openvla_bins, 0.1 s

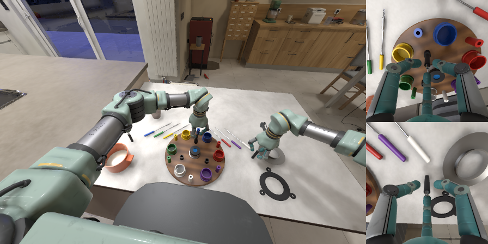R 394 157 669, 0 68 73, 81 43 -40, 33, tips 0 -24 146, 22 12 146, -21 13 146. L 77 62 705, 0 68 73, 100 4 -3, 28, tips 0 22 146, 19 -11 145, -19 -11 146. Base. Camera 667, 0 -68 -73

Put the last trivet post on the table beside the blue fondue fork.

128 128 128 128 128 128 60 128 128 128 128 128 128 128 128 128 128 130 130 128 128 128 41 128 127 128 127 129 128 129 129 128 128 128 128
